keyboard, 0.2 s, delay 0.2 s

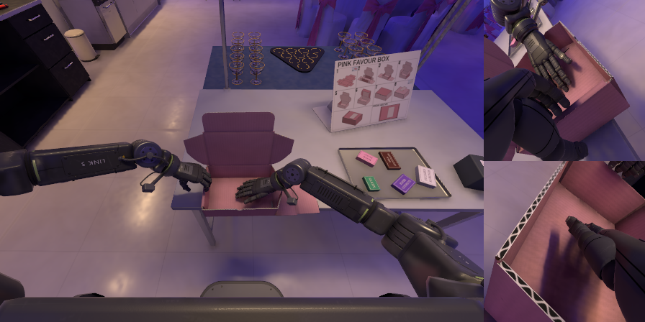R 63 638 303, -1 100 -8, -99 0 15, 22, tips 47 87 63, 22 120 81, 5 124 91, -15 122 82, -33 103 72. L -147 547 303, 2 100 1, -100 2 -5, 43, tips 12 -11 105, 17 -67 105, 3 -65 104, -11 -68 102, -23 -69 92. Base. Head 0 53. Camera 1415, 0 80 61, 100 0 0

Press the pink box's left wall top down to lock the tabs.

R> x14 middle -1 2 -2 L> r3 w1 z9 middle 0 -1 0
